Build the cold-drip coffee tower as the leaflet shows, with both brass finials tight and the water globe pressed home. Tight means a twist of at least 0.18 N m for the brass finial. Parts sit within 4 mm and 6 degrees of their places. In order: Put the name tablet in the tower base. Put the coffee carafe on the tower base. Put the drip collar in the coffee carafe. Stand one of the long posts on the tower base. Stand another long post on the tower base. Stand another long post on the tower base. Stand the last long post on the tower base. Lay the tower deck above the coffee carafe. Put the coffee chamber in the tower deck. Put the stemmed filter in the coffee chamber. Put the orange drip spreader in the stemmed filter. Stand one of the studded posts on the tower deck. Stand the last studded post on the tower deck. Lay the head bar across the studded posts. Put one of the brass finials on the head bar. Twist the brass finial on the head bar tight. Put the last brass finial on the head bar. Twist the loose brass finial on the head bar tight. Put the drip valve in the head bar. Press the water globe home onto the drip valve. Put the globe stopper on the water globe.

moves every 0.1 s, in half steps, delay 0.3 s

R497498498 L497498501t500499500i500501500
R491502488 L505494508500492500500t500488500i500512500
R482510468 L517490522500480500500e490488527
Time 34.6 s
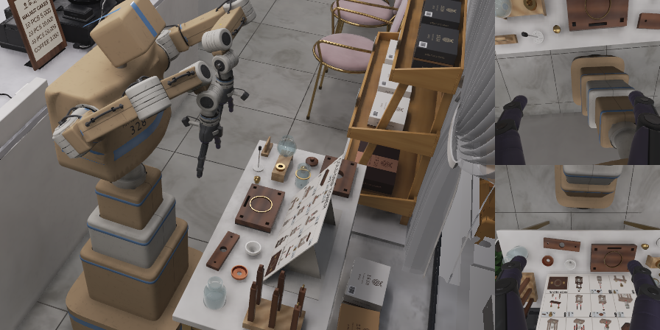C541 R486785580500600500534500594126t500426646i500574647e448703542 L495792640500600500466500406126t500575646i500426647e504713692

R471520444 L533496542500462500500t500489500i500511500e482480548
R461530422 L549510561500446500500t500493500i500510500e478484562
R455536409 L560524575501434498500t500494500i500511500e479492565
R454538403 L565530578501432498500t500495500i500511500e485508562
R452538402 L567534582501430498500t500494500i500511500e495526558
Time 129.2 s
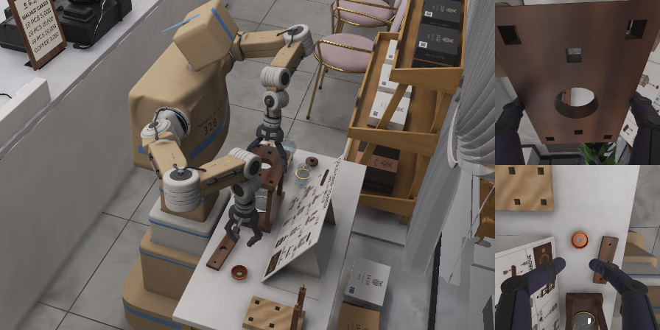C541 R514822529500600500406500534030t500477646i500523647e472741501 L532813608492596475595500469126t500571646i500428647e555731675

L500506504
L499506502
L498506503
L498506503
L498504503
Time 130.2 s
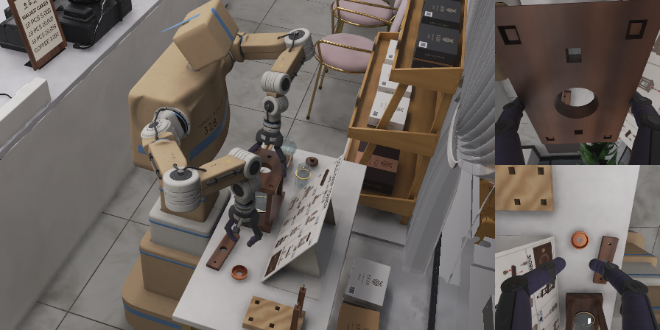C541 R514822529500600500406500534030t500477646i500523647e472741501 L532817608492596475595500469126t500571646i500428647e556734674

Lt500501500i500500501
Lt500503500i500498500
Lt500504499i500496499
Lt500504498i500497498
Lt500504498i500497498
Lt500502499i500498499
hold
L499480502t500504497i500495497
L498456503
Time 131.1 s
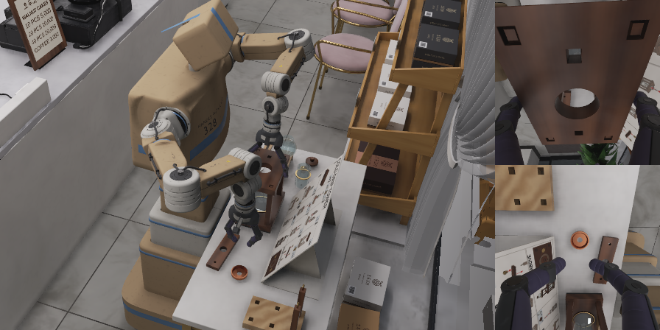C541 R514822529500600500406500534030t500477646i500523647e472741501 L532818608492596475595500469126t500578644i500423645e556734674

L514442518500496500500
L539442540500492500500
L564458561500488500500
L580480573500486500500t500495503i500502501e517490583
L587502580502484501500t500487505i500512505
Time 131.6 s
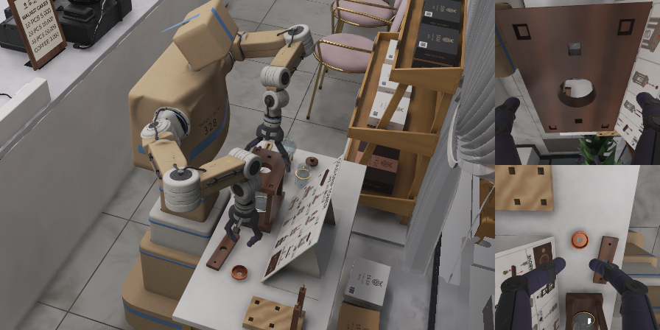C541 R513822529500600500406500534030t500477646i500523647e472741501 L533811609492596475595500470126t500582641i500418642e556730677

L587514580502484501500t500488505
L585528579501484498500
L579540575501484498500i500511502
L571558568501486498500t500498500i500514501
L560576556501488498500t500496500i500513500
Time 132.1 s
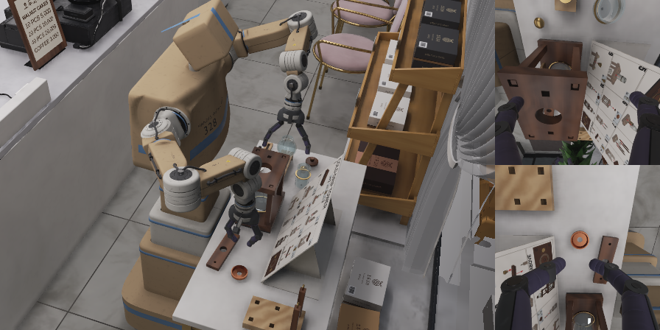C541 R514822530500600500406500534030t500477646i500523647e472741500 L553807627495596474598501482126t500573645i500425645e560729698

L544590543501490498500t500490500i500511500
L529596530500494500500t500490500i500511500e511556509
L516584517500496500500t500491500i500512500
L505562508t500493500i500512500
L499532502t500493500i500505500
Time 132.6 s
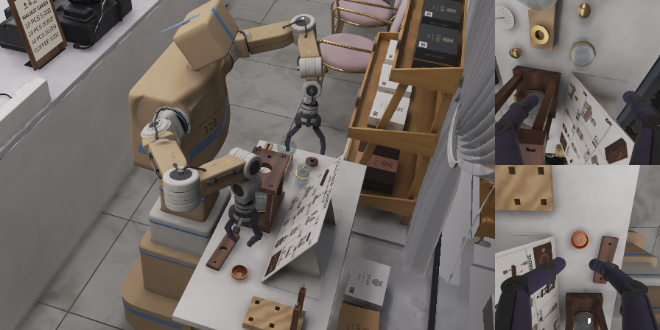C541 R514822530500600500406500534030t500477646i500523647e472741500 L570824642498597474600500493106t500565646i500443647e563741712

L497510501t500492500i500504500
Lt500492500
Lt500491500
L498498503t500497500i500510499
Lt500503500i500501500
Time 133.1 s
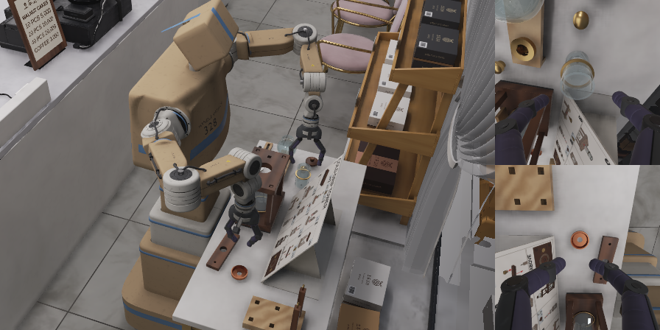C541 R514822530500600500406500534030t500477646i500523647e472741500 L572838644498597474600501495080t500552646i500455647e565749712

Lt500499500
L497502501t500497499
L499514502
L499526502t500498500
L501532503
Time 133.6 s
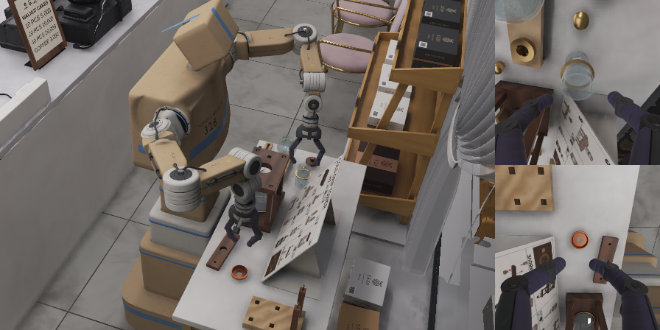C541 R514822530500600500406500534030t500477646i500523647e472741500 L572838644498597474600500495071t500546646i500459647e565749712

L499530502499500497500t500499500i500502500
L499524502t500489499i500516498
L496514502t500499500i500502500
L499504502t500485498i500521496
Lt500502501i500496501
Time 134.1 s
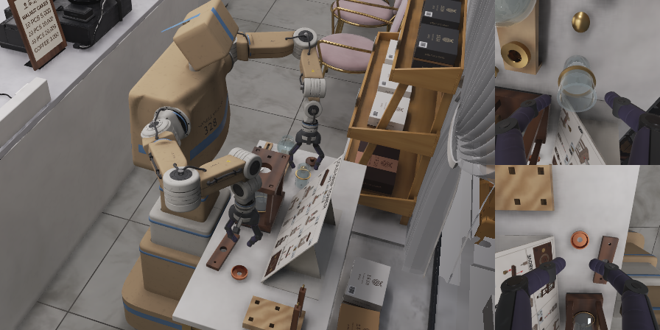C541 R514822530500600500406500534030t500477646i500523647e472741500 L573845644499597474600500495069t500543646i500458647e565753711

hold
Lt500493499i500510499
Lt500477494i500532490
Lt500465488i500547479
Lt500467487i500545477
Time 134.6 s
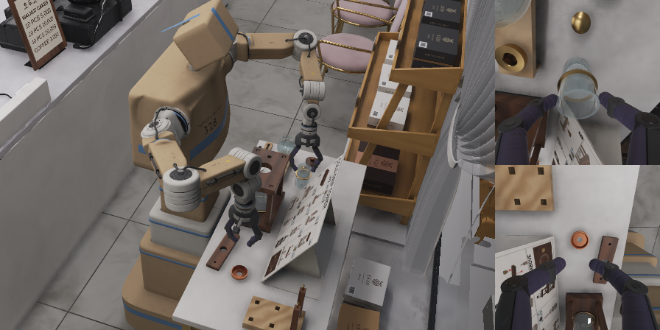C541 R514822530500600500406500534030t500477646i500523647e472741500 L572847644499597474600500495054t500537646i500466646e565755711

Lt500466487i500546477
hold
Li500547476
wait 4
L501496503
hold
hold
hold
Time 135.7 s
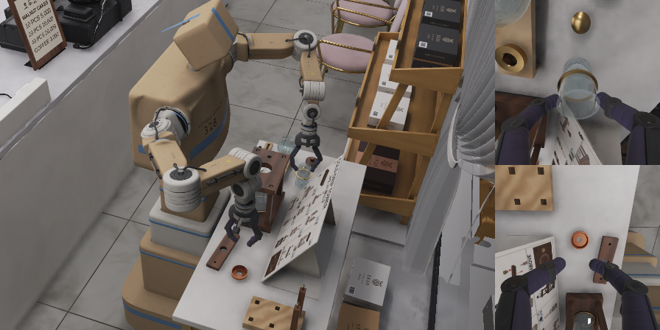C541 R514822530500600500406500534030t500477646i500523647e472741500 L572847644499597474600500495043t500531645i500471646e565755711

L499474502
L501446503
L501414503
L499396502e490434508
L497384501
L497380501
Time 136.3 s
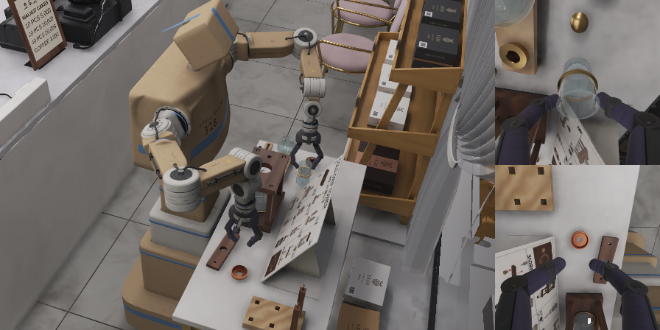C541 R514822530500600500406500534030t500477646i500523647e472741500 L573842644499597474600499495043t500531645i500471646e565752712

L493380496
L485380491500498500500
L469388478500496500500
L456396465502492501500e478438467
L439414450502490501500e478442451
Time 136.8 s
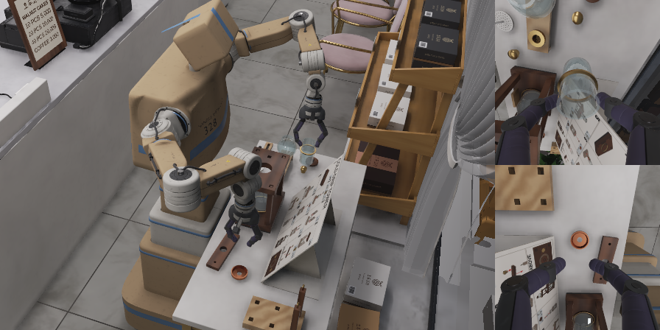C541 R514822530500600500406500534030t500477646i500523647e472741500 L573814644500596474600499495043t500531645i500471646e561735715

L426430438502488501500e479450442
R497498501 L416450431499486502500e479462431
L410466428499484502500
L410478425500484500500
L410488425500484500500
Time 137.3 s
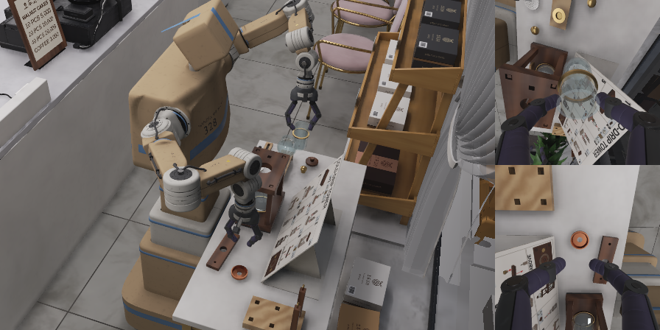C541 R514822530500600500406500534030t500477646i500523647e472741500 L561790634502597474600499503043t500531645i500471646e555720706

L416502431499486502500
L425516442499488502500
L449528461497490501500
L474532481
L490522496
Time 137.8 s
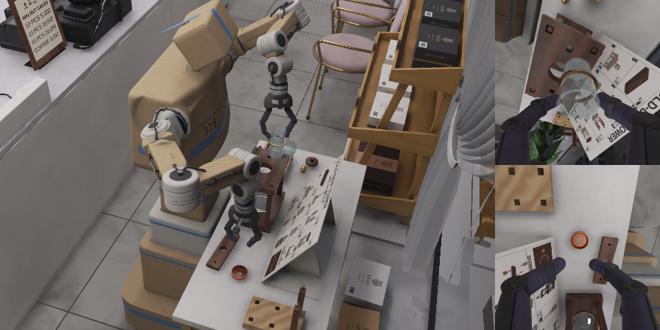C541 R513822529500600500406500534030t500477646i500523647e472741500 L537787613506597475598499518043t500531645i500471646e547714680

hold
hold
hold
hold
L497500501
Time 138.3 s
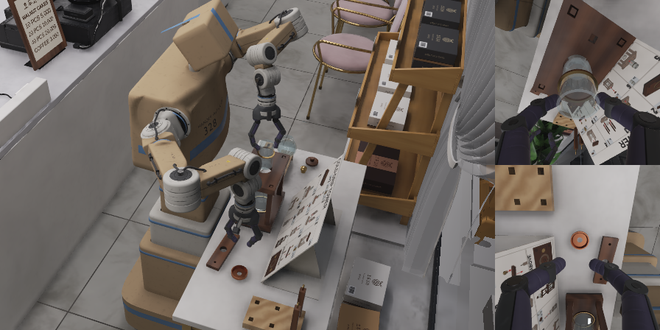C541 R514822529500600500406500534030t500477646i500523647e472741501 L532792608506597475598499521043t500531645i500471646e547716676

L497506501
L498508503
L498504503
L498502503
L498504503
L498506503
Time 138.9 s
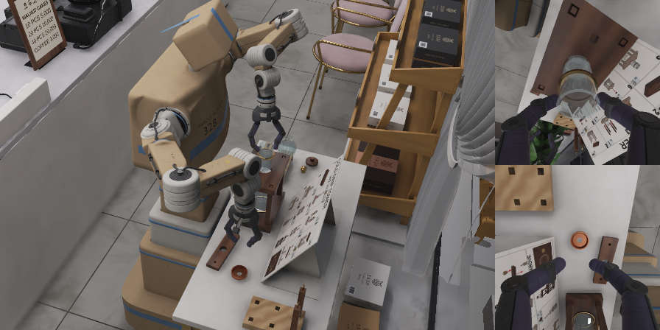C541 R513822529500600500406500534030t500477646i500523647e472741500 L532794608506596475598499521043t500531645i500471646e548717675

L498508503
L498508503
L499508502
L499508502
L498508503
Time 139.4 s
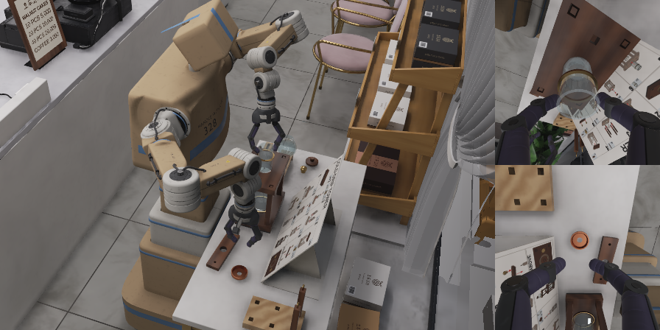C541 R513822529500600500406500534030t500477646i500523647e472741500 L531796608506596474598499521043t500531645i500471646e548719675

L498508503
L498508503
L498508503
L498508503e501502498
L498508503e501502498
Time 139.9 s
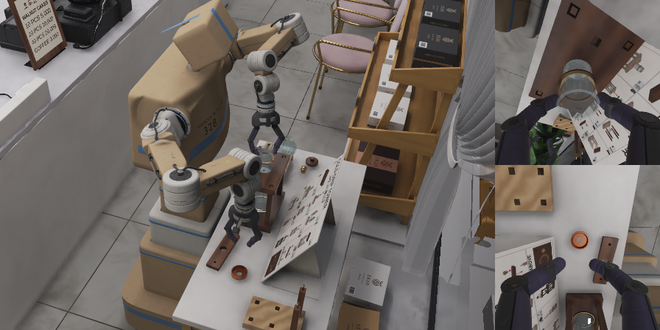C541 R513822529500600500406500534030t500477646i500523647e472741500 L531799608506596474598499521043t500531645i500471646e549720674

L500508504e503504499
L499510502
L499508502
L498508503
L498508503
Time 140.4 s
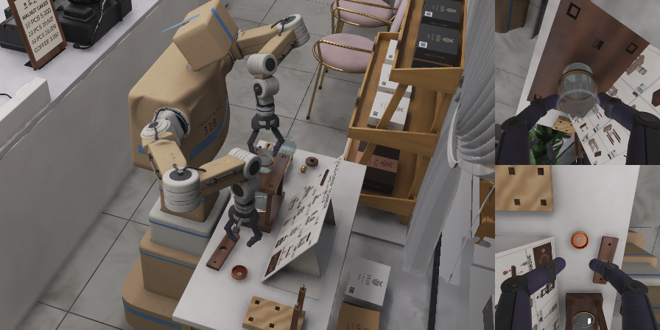C541 R513822529500600500406500534030t500477646i500523647e472741500 L531802608506596475598499521043t500531645i500471646e549721673

L498510503
L499508502
L500508504
L500508504
L498508503
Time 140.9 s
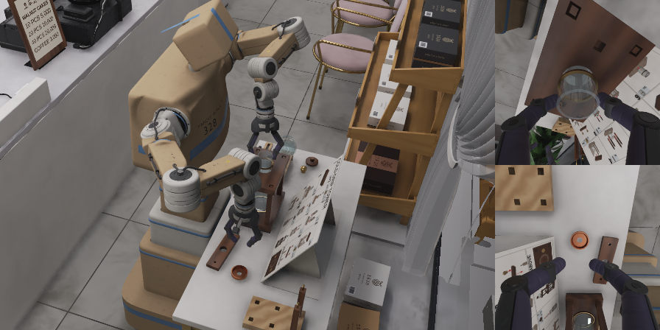C541 R513822529500600500406500534030t500477646i500523647e472741500 L531805608506596474598499521043t500531645i500471646e550723672

L497508501
L499506502
L498504503
L498502503
hold
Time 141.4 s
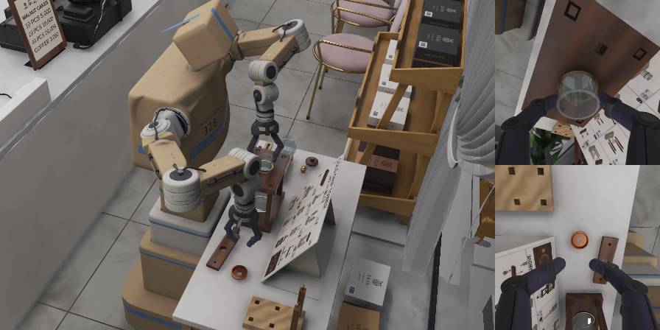C541 R513822529500600500406500534030t500477646i500523647e472741500 L531808608506596474598499521043t500531645i500471646e551725672

hold
Lt500479494i500531489
Lt500496499i500506499
Lt500502500i500499500
Lt500504500i500497500
Lt500505500i500493500
Lt500506500i500493500
Lt500503500
Lt500501501
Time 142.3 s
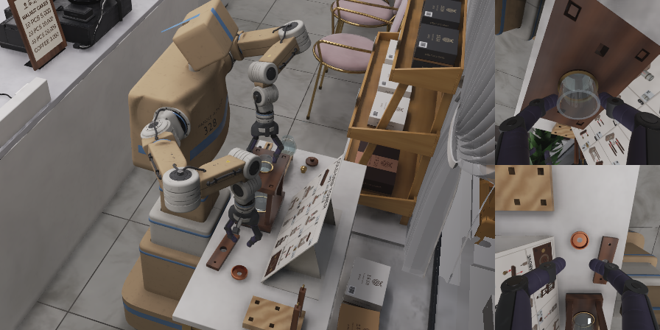C541 R513822529500600500406500534030t500477646i500523647e472741500 L531809608506596474598499521049t500534645i500469646e551725671

L498488503t500503501i500496501
L498468503
L499456513500508500500i500497500
L499462539500530500500
L501480567500550500500
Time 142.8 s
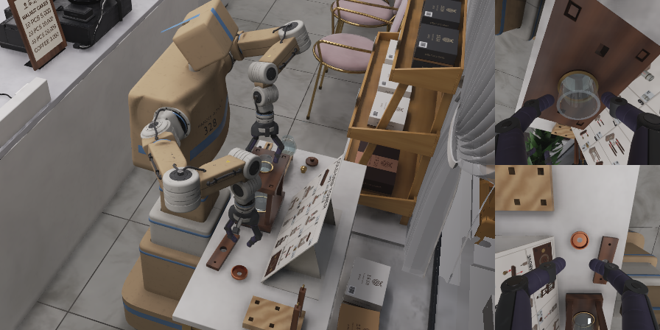C541 R513822529500600500406500534030t500477646i500523647e472741500 L531808608506596474598499521061t500539646i500462646e551725672

L501498585500564500500
L501510590502570501500t500490500i500510500e530512592
L500516592502570501500t500488500i500512500
L500518592502570501500t500488500i500512500
L500520592502570501500t500493500i500512500
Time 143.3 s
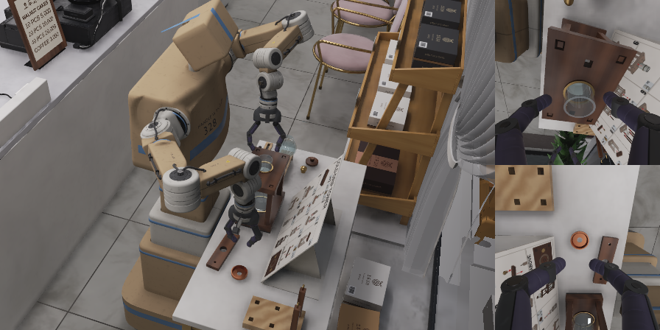C541 R513822529500600500406500534030t500477646i500523647e472741501 L531802620499596473600499490066t500541646i500459646e555723686

L500524592502572501500t500492498i500510498
L500532592502574501500t500497500i500502500
L499542589502572501500t500492498i500510498
L500556587501570498500t500483494i500524491
L498570579501562498500t500498500i500503500
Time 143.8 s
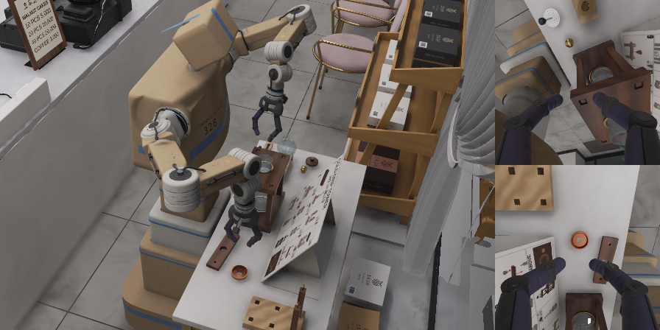C541 R513822529500600500406500534030t500477646i500523647e472741500 L531808645482596481571499429032t500525646i500477646e560730711

L498582560500548500500t500505502i500493503e512552515
L499580539500530500500i500486505e510550499
L499566521501516498500
L497542508
L498518503
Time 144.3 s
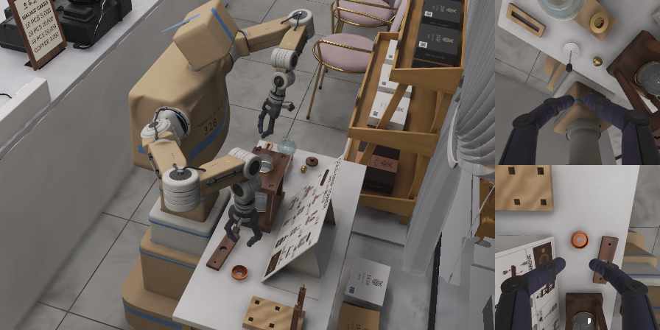C541 R513822529500600500406500534030t500477646i500523647e472741500 L531826664474596493526500403023t500521645i500482646e562742718

hold
L499498502
hold
L497506501
L498522499
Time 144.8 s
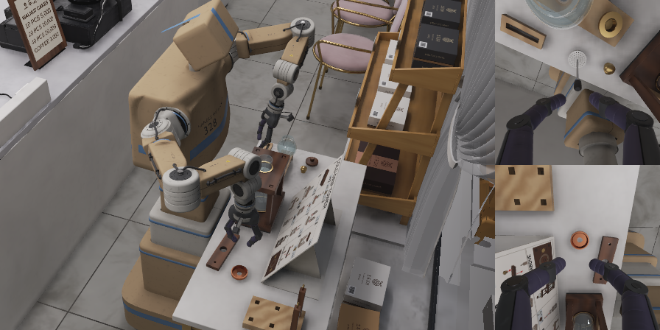C541 R513822529500600500406500534030t500477646i500523647e472741500 L531833666475597495521500402030t500523646i500477646e563746717

L498534499t500499500i500502500
L499532502t500489497i500516495
L498522503t500497500i500503500
Lt500488496i500517494
Lt500502501i500496502
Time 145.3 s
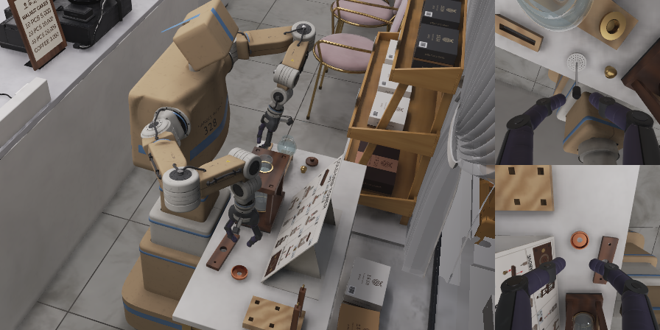C541 R513822529500600500406500534030t500477646i500523647e472741500 L531839665474597495521500402028t500523646i500478646e564749716

Lt500502501i500496502
L499498502t500496499i500506498
Lt500482492i500526487
Lt500500501i500500501
Lt500499500i500502500
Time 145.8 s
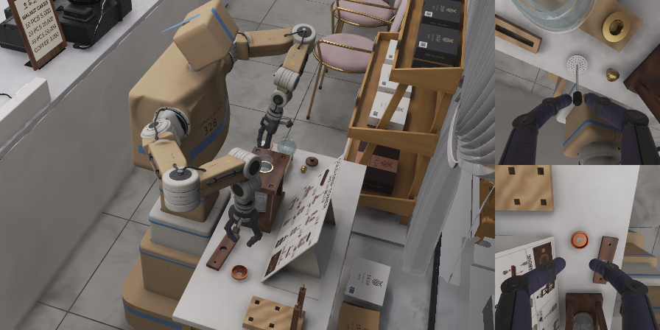C541 R513822529500600500406500534030t500477646i500523647e472741500 L531841666475597495521500402015t500517645i500485645e564751716

Lt500486494i500519491
Lt500474486i500535477
Lt500473484i500537474
Lt500473484i500538474
hold
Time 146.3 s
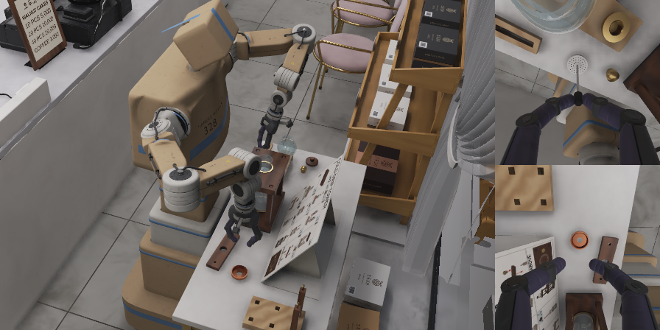C541 R513822529500600500406500534030t500477646i500523647e472741500 L531841666475597495522500402006t500513644i500490644e564751716

hold
L499474502
L499448502
L499418502
L497398501
